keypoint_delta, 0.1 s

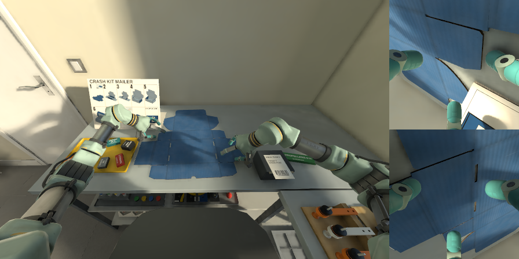R 173 505 398, -40 86 32, -68 -51 53, 75, tips 0 -47 147, 39 22 146, -39 22 146. L -210 515 560, 57 75 35, -63 67 -40, 74, tips 0 45 147, 39 -22 146, -39 -22 146. Base. Head 0 42. Camera 1409, 0 67 74, 100 0 0

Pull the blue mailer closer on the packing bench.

R501498557492496508501497502t500501499i500500500m500500500 L500501501497503498503497501t500502501i500500500m500500500 B500500500
